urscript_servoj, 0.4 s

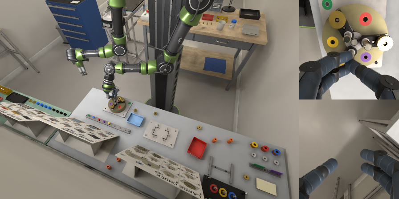R joints 51 1 92 -39 -85 -101, 275 -579 963, -1 0 -100, 64 77 0, 34, tips 0 -26 146, 12 25 147, -12 25 146. L joints -60 12 80 -33 -72 -117, 370 -181 968, -4 -1 -100, 100 -3 -4, 0, tips 0 2 143, 12 -4 146, -12 -4 146. Torso joints 838. Base. Camera 762 405 1808, -48 -32 -81, -50 86 -4
servoj([0.8982, 0.0145, 1.6098, -0.6865, -1.4847, -1.7663]) # right
rq_move(187) # right
set_thumb([0.000, -0.026, 0.146]) # right
set_index([0.012, 0.025, 0.147]) # right
set_middle([-0.012, 0.025, 0.146]) # right
servoj([-1.0513, 0.2061, 1.3956, -0.5764, -1.2614, -2.0373]) # left
rq_move(255) # left
set_thumb([0.000, 0.002, 0.143]) # left
set_index([0.012, -0.004, 0.146]) # left
set_middle([-0.012, -0.004, 0.146]) # left
set_torso([0.838])
set_base([0.000, 0.000, 0.0000])

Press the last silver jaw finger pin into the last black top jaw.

servoj([0.8976, 0.0150, 1.6105, -0.6867, -1.4860, -1.7667]) # right
rq_move(186) # right
set_thumb([0.000, -0.027, 0.146]) # right
set_index([0.012, 0.025, 0.146]) # right
set_middle([-0.012, 0.024, 0.146]) # right
servoj([-1.0496, 0.2074, 1.3680, -0.5788, -1.2415, -2.0262]) # left
set_thumb([0.000, -0.002, 0.141]) # left
set_index([0.012, 0.001, 0.144]) # left
set_middle([-0.012, 0.002, 0.144]) # left
set_base([0.000, 0.000, 0.0001])
